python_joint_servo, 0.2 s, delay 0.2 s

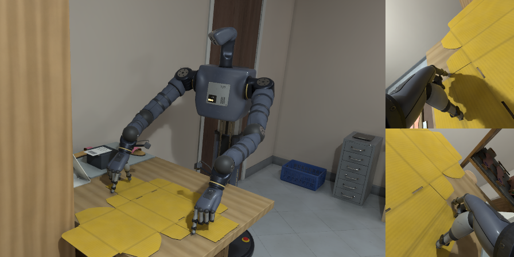R joints 47 21 -45 66 30 -67 29, 673 -181 22, -12 0 -99, 99 1 -12, 72, tips 15 -12 123, 16 106 124, 6 43 75, -10 40 66, -21 39 60. L joints 59 12 -30 30 34 -52 -5, 749 251 19, -8 1 -100, -99 13 8, 72, tips 15 12 123, 15 -106 124, 6 -43 75, -10 -40 66, -21 -39 60. Torso joints 723. Base. Camera 1723 668 661, -86 -43 -27, -46 88 7
right.servo_j([0.828, 0.360, -0.782, 1.151, 0.518, -1.168, 0.507])
right.gripper.move(0.072)
right.move_thumb(0.015, -0.012, 0.123)
right.move_index(0.016, 0.106, 0.124)
right.move_middle(0.006, 0.043, 0.075)
right.move_ring(-0.010, 0.040, 0.066)
right.move_little(-0.021, 0.039, 0.060)
left.servo_j([1.027, 0.212, -0.526, 0.517, 0.597, -0.907, -0.084])
left.gripper.move(0.072)
left.move_thumb(0.015, 0.012, 0.123)
left.move_index(0.015, -0.106, 0.124)
left.move_middle(0.006, -0.043, 0.075)
left.move_ring(-0.010, -0.040, 0.066)
left.move_little(-0.021, -0.039, 0.060)
torso.move(0.723)
base.move(0.000, 0.000, 0.000)

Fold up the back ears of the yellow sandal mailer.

right.servo_j([0.801, 0.363, -0.786, 1.163, 0.502, -1.155, 0.518])
right.gripper.move(0.071)
left.servo_j([1.000, 0.216, -0.523, 0.523, 0.596, -0.886, -0.086])
left.gripper.move(0.071)
left.move_little(-0.021, -0.038, 0.060)
